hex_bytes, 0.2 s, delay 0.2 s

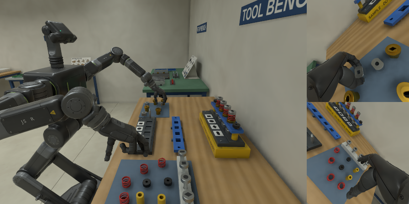R -98 337 441, 0 100 0, 98 0 22, 96, tips 15 -12 123, 23 106 124, 6 106 125, -10 40 66, -21 39 60. L 35 470 1254, 0 100 0, -98 0 18, 33, tips 15 -22 125, 24 -70 126, 6 -71 126, -10 -41 58, -21 -40 52. Base. Camera 1359, -1 35 94, 100 4 0

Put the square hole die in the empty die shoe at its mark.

8008008008008008000008008008008008008008008008008008008008008008008018007AC800800800D01800800800800800800800800800800800800800800800800800800
